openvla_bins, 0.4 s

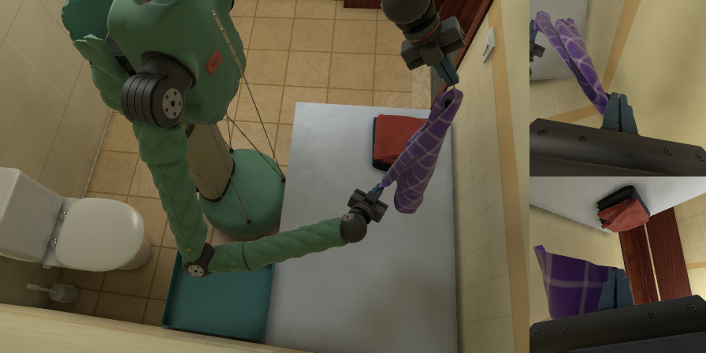R 375 39 1308, 57 -54 62, -82 -48 33, 2. L 397 -209 851, 64 60 49, 73 -25 -64, 2. Base. Camera 1547, -11 -38 -92

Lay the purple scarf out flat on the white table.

124 147 107 106 134 130 0 131 102 152 132 128 128 0 128 128 128
